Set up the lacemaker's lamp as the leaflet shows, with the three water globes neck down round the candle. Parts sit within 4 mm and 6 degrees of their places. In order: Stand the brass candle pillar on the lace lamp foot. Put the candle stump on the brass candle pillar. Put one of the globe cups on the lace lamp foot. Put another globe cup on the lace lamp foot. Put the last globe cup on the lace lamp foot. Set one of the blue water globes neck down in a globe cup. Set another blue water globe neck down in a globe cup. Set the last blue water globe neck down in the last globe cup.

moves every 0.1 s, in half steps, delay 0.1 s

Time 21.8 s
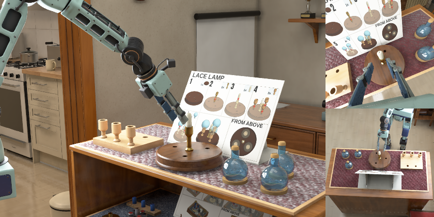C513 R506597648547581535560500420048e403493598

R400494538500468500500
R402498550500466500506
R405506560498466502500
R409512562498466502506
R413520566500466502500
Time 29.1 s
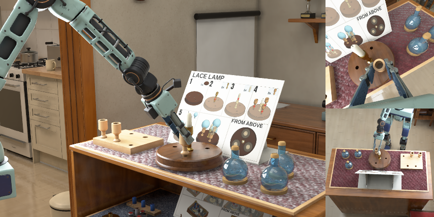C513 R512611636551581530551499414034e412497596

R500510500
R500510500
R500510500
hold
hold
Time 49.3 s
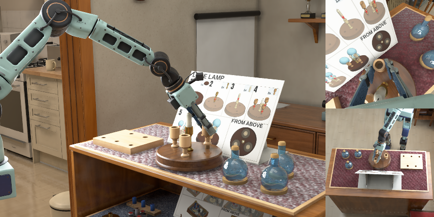C513 R532610656555581521535500406035e416515623

R500510500
R500510500
R500510500
R500510500
R500512500
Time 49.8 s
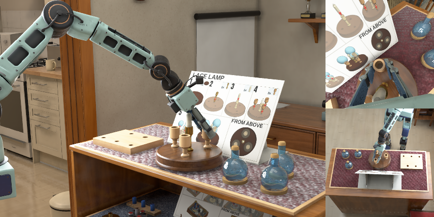C513 R532613656555581521535500406035e417516623

R500510500
R500508500
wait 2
R500504500
R500500500500500500517
R500498500
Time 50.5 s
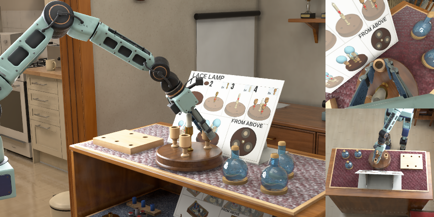C513 R532613656555581521535500406035e417516623

hold
hold
hold
hold
R494486498
R488472495
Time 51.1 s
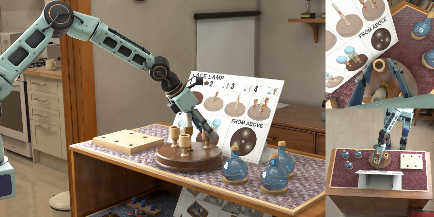C513 R532613656555581521535500406052e417516623

R480458493
R476448491500502500505
R471430487502502494500
R469418483505504484513e435448481
R469416475507506478500e431444469
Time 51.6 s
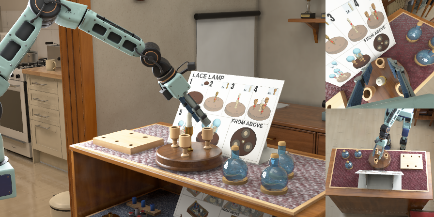C513 R525598654559578522535500406059e409507620

R475422469509506474506e438446455
R488442462509506476500e466456445
R500466458505506480506
R512492463503504484500
R521508469503502486500
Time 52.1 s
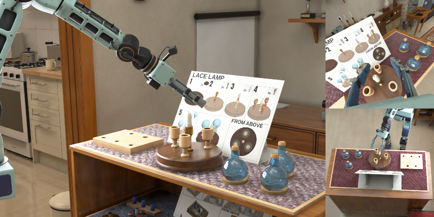C513 R522583644575562523529500404075e397494607

R525512467503502484508
R528524455505504478500e557506439
R532540445509506472511e572522445
R527552437511504468500e587536438
R519556423510506466512e595548432
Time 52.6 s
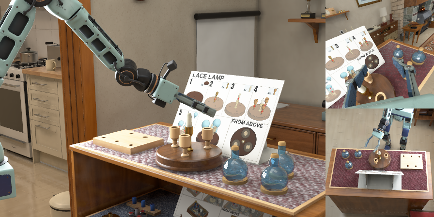C513 R529590632587544522525499403092e412495590

R502552418510506464500e597560428
R490554414508506464509e599578422
R488558418507504468500e592590414
R488566420505504474500e586604404
R497566436503504484500e568602407
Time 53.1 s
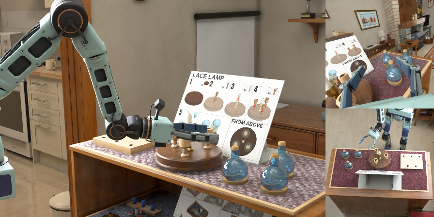C513 R529605610597514519520500402107e437512570

R506566456e547590420
R511556475e529572439
R512540491e518552465
R508522498
hold
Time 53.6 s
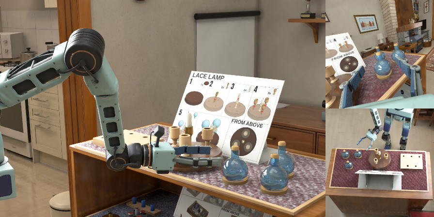C513 R531619602598509518518500402107e449533551

hold
R512510501500500500503
R528520505500500500492
R544530508
R552532510500500500487
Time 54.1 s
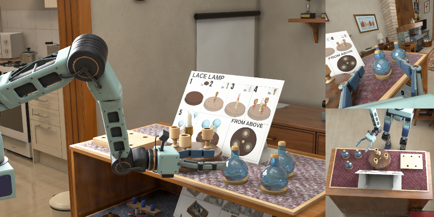C513 R535622602598509518518500402106e450537551

R550530510
R544526508
R534520506
R524514505
R512506503
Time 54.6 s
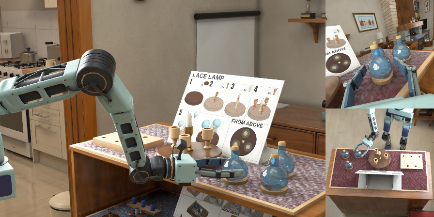C513 R547629604598508518518500402096e455546554

hold
hold
R500500500500500500467
hold
hold
